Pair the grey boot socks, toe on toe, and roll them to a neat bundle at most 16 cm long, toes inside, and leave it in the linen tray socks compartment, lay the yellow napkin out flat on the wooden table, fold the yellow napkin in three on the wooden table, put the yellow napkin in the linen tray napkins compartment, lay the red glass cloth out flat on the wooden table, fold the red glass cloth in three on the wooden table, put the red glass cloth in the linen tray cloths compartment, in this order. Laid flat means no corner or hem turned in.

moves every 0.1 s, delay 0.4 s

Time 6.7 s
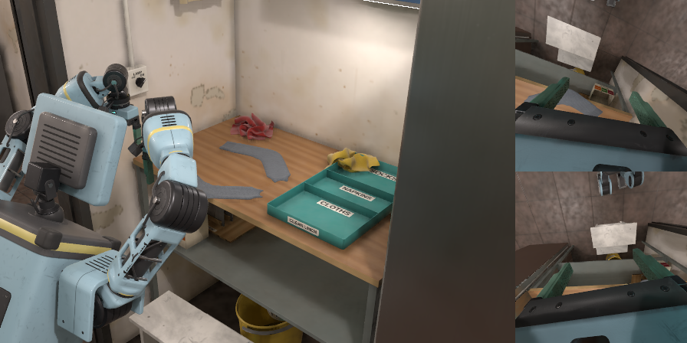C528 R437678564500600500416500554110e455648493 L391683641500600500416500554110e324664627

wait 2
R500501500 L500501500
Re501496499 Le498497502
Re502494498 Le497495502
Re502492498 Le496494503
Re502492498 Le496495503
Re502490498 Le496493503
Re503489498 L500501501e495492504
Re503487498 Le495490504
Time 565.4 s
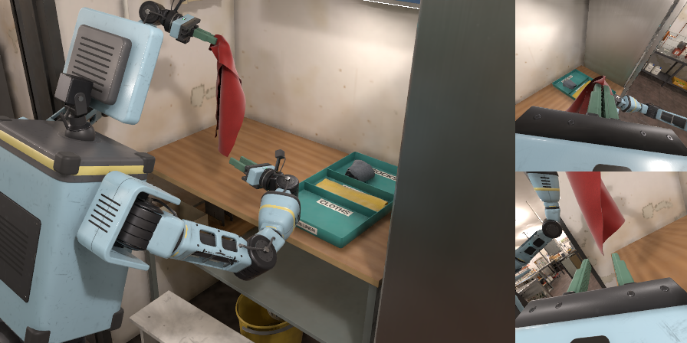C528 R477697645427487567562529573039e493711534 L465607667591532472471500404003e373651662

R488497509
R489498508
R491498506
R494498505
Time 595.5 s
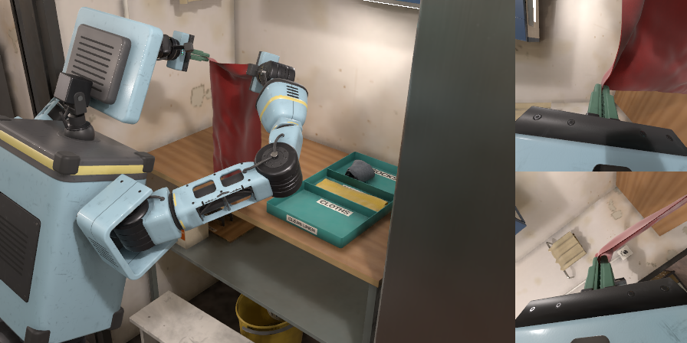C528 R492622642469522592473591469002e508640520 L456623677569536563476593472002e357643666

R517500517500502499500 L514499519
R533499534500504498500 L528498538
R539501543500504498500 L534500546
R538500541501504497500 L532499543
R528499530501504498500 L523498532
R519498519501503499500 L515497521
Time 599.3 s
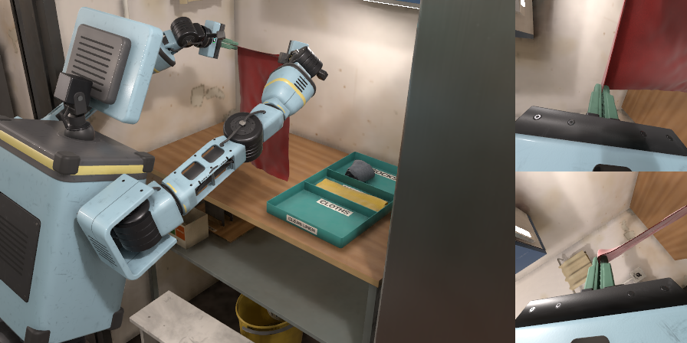C528 R517622669479523595476593472002e487638558 L477622706569536563476593472002e375641658

hold
hold
hold
hold
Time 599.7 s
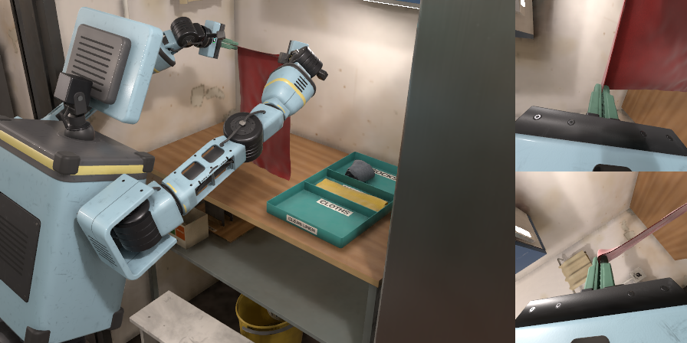C528 R517622669479523595476593472002e487638558 L477622706569536563476593472002e375641658

hold
hold
hold
hold
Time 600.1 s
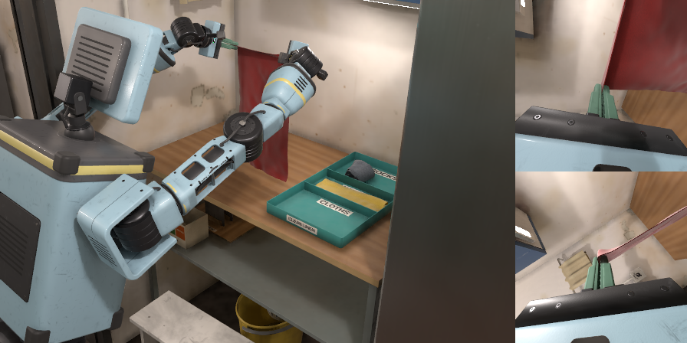C528 R517622669479523595476593472002e487638558 L477622706569536563476593472002e375641658

hold
hold
hold
hold
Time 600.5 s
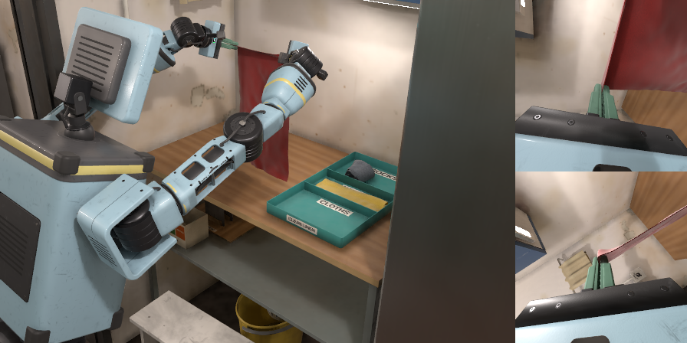C528 R517622669479523595476593472002e487638558 L477622706569536563476593472002e375641658

R497489501502505496500 L496489499501501499500
R492478501505509493500 L493479498502503497500
R489474499506510491500 L492473497502504497500
R482480490504504495500 L484481488499504499500
R471489475501496501500 L472491474496503502500
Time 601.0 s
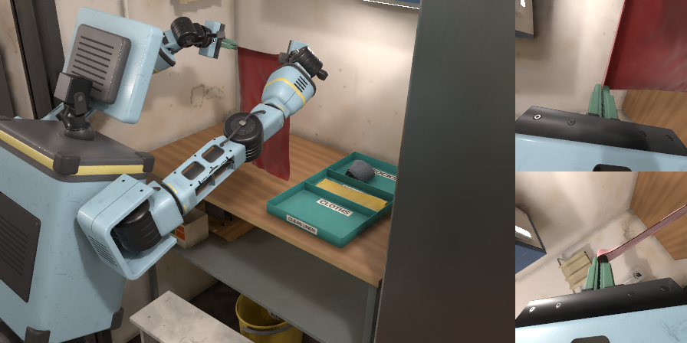C528 R517622669479523595476593472002e487638558 L477622706569536563476593472002e375641658

R465496464499490505500 L464497465494503504500
R462497460498488506500 L462497461493503504500
R461496460498488506500 L461497461493503505500
R459504460498489506500 L460506460492502506500
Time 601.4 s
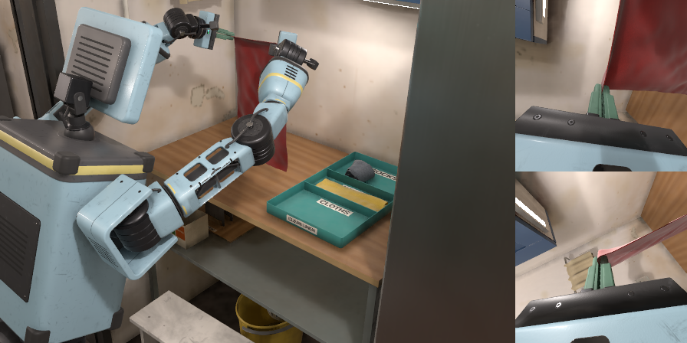C528 R512613668491518598483597481002e494635547 L473613703573534560478594474002e371638659

R456518458498490506500 L458519457491502507500
R454528455498490507500e514513455 L456529454491501508500
R452531453497490507500 L455531453491501508500
R445518444498490506500 L447519444493500507500
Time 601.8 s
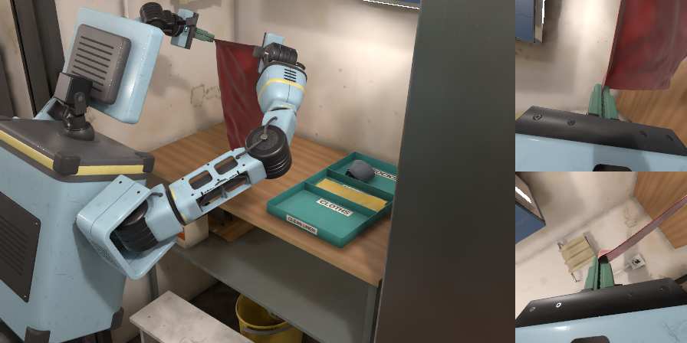C528 R496611651476518595479595476002e503635531 L457611687573542553472590467002e358638663

R434500431501490504500 L435501430496499504500
R436490433502491502500 L437491432499499502500
R488500491500500499500 L489501491
R548513559499509495500 L549515559498500502500
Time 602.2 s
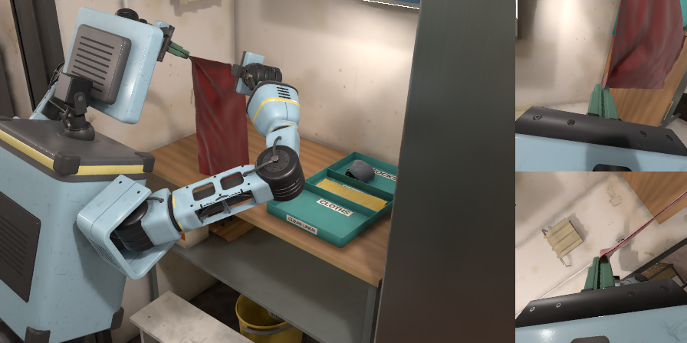C528 R477621632461518590473592471002e509640512 L438621668569555546463582457002e346640667

R576526593498512494500 L578529593498500501500
R573532587498514494500 L575534589503499499500
R563532572499514494500 L564534574507497497500
R554523561500514494500 L555525562508497496500
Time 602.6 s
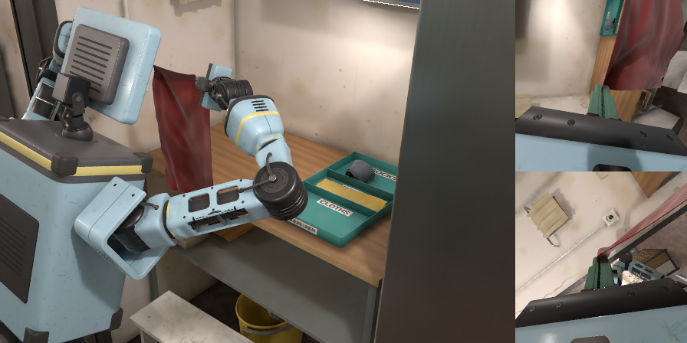C528 R456620609453514587473592470002e509639497 L417619645568557546462581456002e339636666

R544501551503514492500e484491543 L544503551510497494500
R535478541505514491500 L535481541512496492500
R529464532507514490500 L529467533513496491500
R527463529507513490500 L527464529513497490500
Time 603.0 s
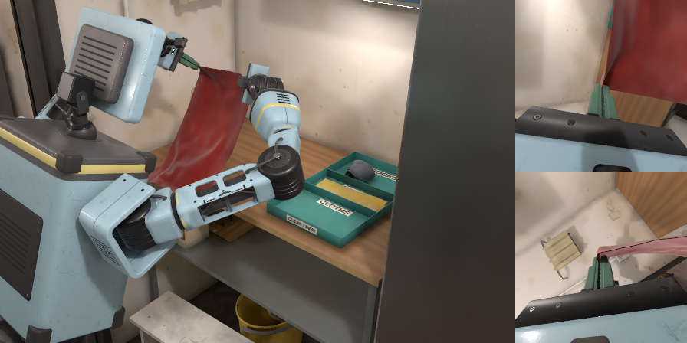C528 R488633649472521594476593472002e508643523 L450633685566558548461581456002e352648668

R527462530507513490500 L527465530513497490500
R527474531505512492500 L527476531511497492500
R525515528500508498500 L524516527505496497500
R522565523495503505500 L521564522500496502500
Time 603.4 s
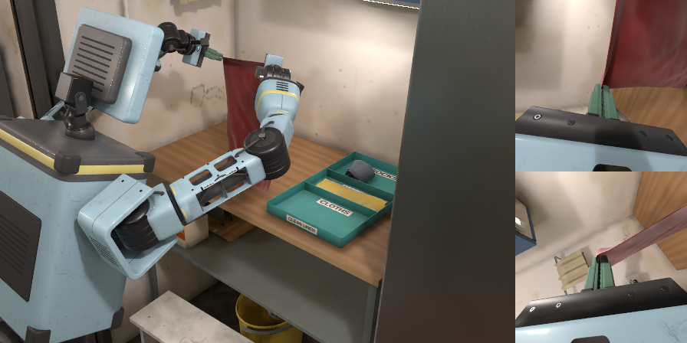C528 R504628668493518598483597482002e500638540 L466628704568543559472590467002e364647664

R518616517491500509500 L519615518495497507500
R511650510488498511500 L513648512491497510500
R501664499488497512500 L501662502490498510500
R494646490490497510500 L492646493491499508500
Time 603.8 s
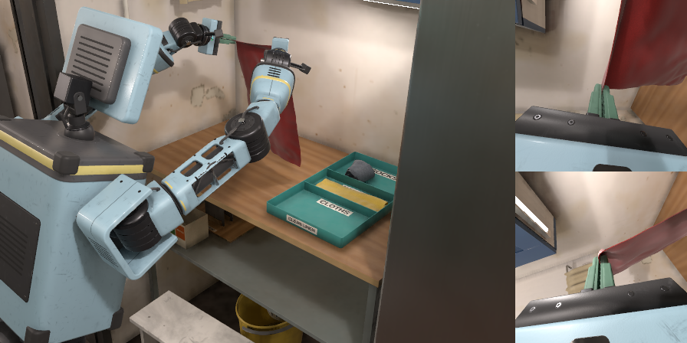C528 R515622680509513599490599488002e489638556 L476622716569528567482596479002e375644659

R494584491495498506500 L492586492494500505500
R497525496 L496526496
R499499498499500500500
R500502499
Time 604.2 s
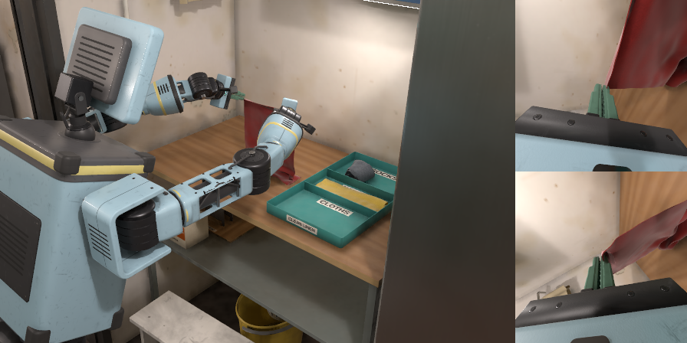C528 R520682685504530595475593472002e492667559 L482681721561544566471590467002e375670661

hold
hold
R501499500 L500499501
L500499501
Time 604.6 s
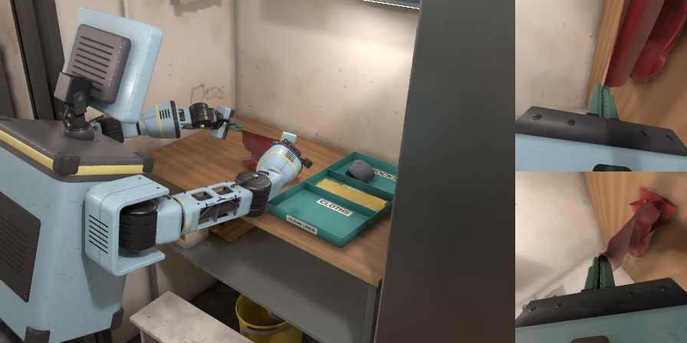C528 R518703682500534594471590468002e492678559 L479703719560549563468587463002e373680661

hold
hold
L500500501500500500514
L500500501500500500508
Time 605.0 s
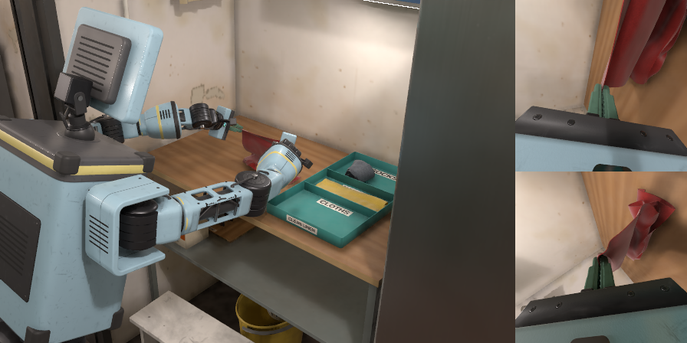C528 R518704683500534594471590467002e491678559 L480703719560549563467587463002e373680661

hold
hold
L500499499500500500516
R499498500499500499500 L498498497
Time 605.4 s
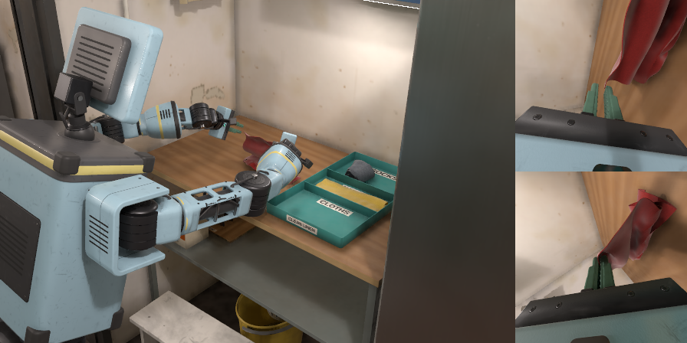C528 R518704683500534594471590467002e491678559 L480703719560549563467587463012e374680661

R497492498497499498500 L494496495
R490479492494498497500 L487492488
R483467486492497495500 L482489481499500500500
R481462483490496494500 L484492483
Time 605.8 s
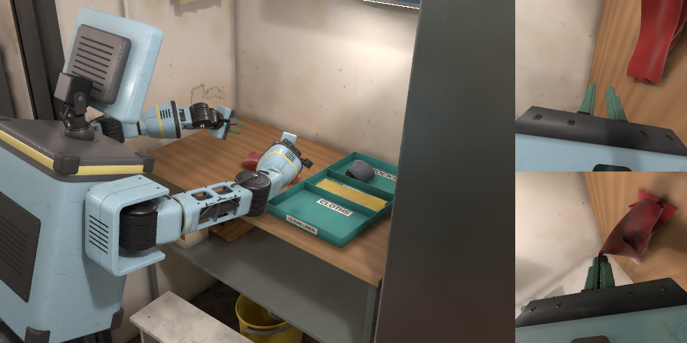C528 R518704683501534594472590467002e491678559 L480703719560549563467587463026e374680661

R480462483489496493500 L489498488498500499503
R480462484488496493500 L493502492497500499500
R480462485488495493500 L494502494497501499503
R479462485488495493500 L495501494
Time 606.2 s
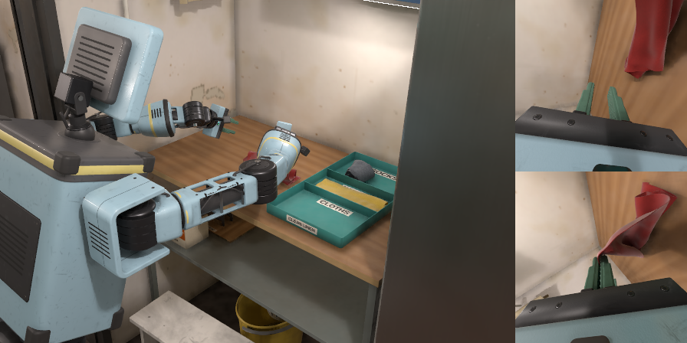C528 R514695680500541591477589460002e496667554 L475700714560550563468587463026e367680664

R479461485488495492500 L495500494498501499500
R479462486488495492500 L495500495497501499500
R480465488488494491500 L495500496497500499504
R483469489492492490500 L496501496498500499500
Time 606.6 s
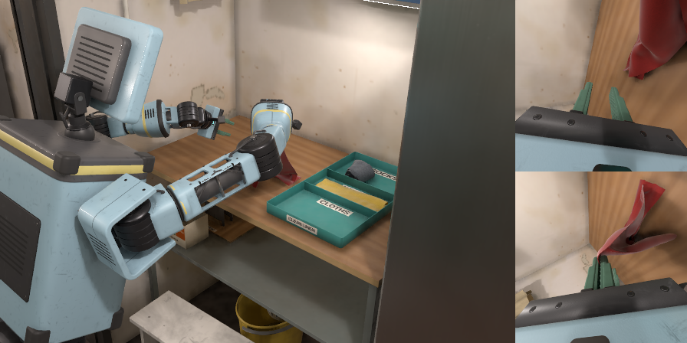C528 R505676671500557582491582443002e497647550 L471700710561551561469586460032e362681666

R485471490495490489500 L496501496
R486474490497489489500 L496501496499501499500
R485474490497488489500 L496500496498501499500
R486476490497489489500 L496500497
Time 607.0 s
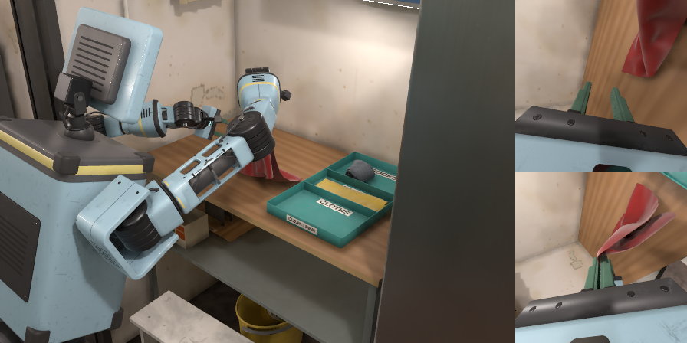C528 R496660666502570571507571430002e492634550 L468699708562552559470585457036e359682666

R486477491497489489500 L497499498498500499503
R487478491497488489500 L497500497
R488478492498488488500 L497500497498501499500
R488480492498489488500 L497500497
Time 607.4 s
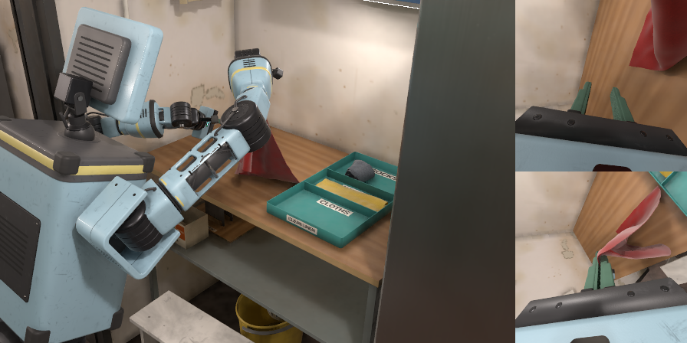C528 R490650661503573568527565429002e489627548 L467700706563552557470584455036e356682667

R489481492497489489500 L497500497499500499500
R490482494497488489500 L497501498498500499500
R492483495497488489500 L498501499498500499503
R493485496497489489500 L498500499499501499500
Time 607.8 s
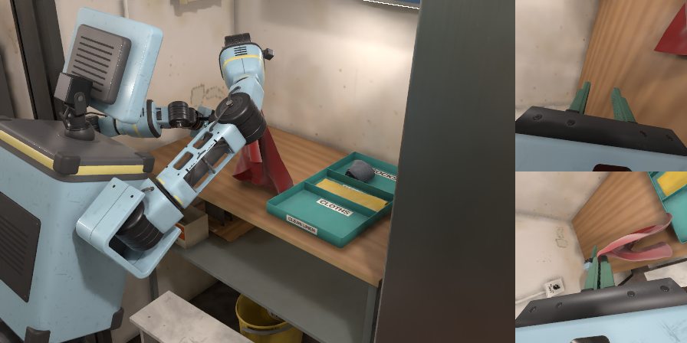C528 R484639657504575566553555435002e486621547 L465700705565553555471584453039e354683667

R494486497497489489500 L498500498499501499500
R495486498497490488500
R496487498496490487500 L499501498499500499500
R497488498496490487500 L499500499498500499500
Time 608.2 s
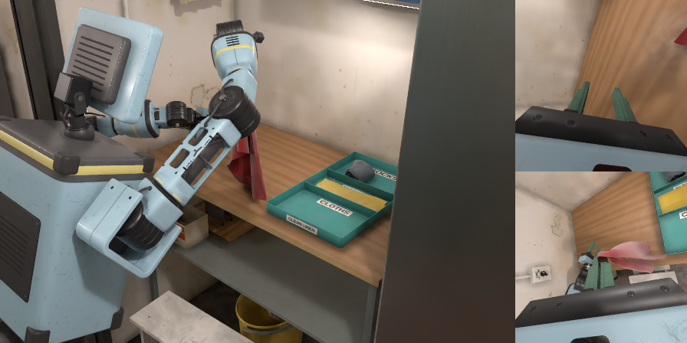C528 R480632654506577563572541444002e483617547 L464700704565553554472583451042e353683668

R497487499496491487500 L499500499498501500505
R497487499496491487500 L499499499499501500500
R496488498495491487500 L499500499
R497488499495491487500 L499501499499500499500
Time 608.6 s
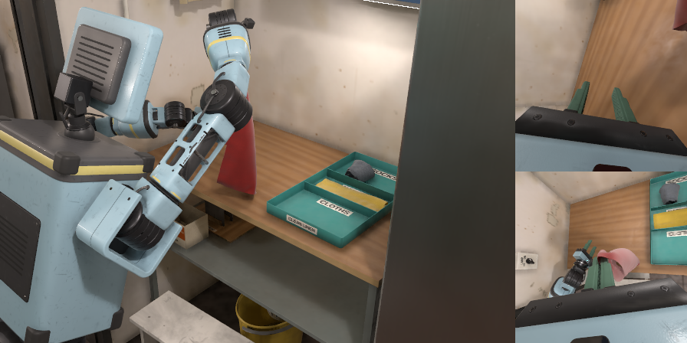C528 R478626653510579561586524454002e478614549 L464700703567553552473583450042e351684668

R497488499496491487500 L499501498
R497489499496491487500 L498500499499500499500
R497489499496491488500 L499500499
R497489499495491488500 L499500498499501499503
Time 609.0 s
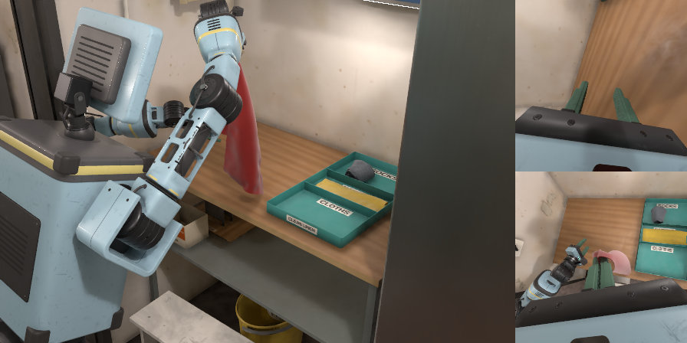C528 R477620652517580557594504466002e472611552 L463700703567554551473582449047e351683668

R497489500495491487500
R497490500496491487500 L499500499499500499500
R497490499496491487500 L499501499499500499496
R498490499496490487500 L499501499499501500500
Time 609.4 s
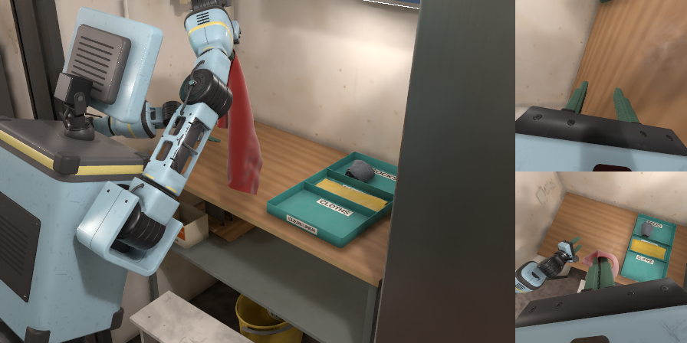C528 R475615652525580555597484480002e466609554 L463700702568554550474581448047e350684668

R498491499496490487500 L499501499499501500500
R498492500496491487500 L499500499499500499500
R498492500495491487500 L500500499499500499500
R498492500495491488500 L499501499499500500500
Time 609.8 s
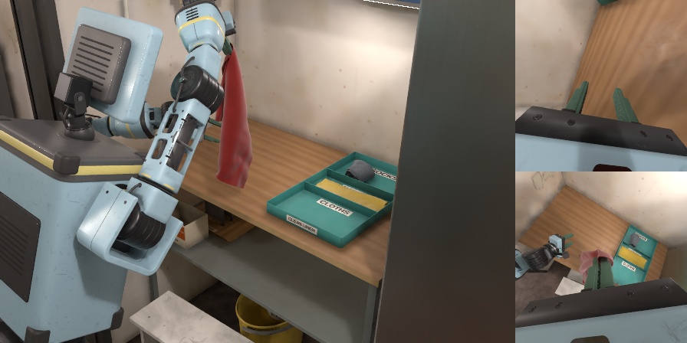C528 R474611652532578554594466493002e461608556 L462700702569553549475581447046e349684668

R498492499496491488500 L499501499499500500505
R498493499496491487500 L500501499499501499500
R499494499496491487500 L500500499499501499500
R499495500496490487500 L500501499499500499497
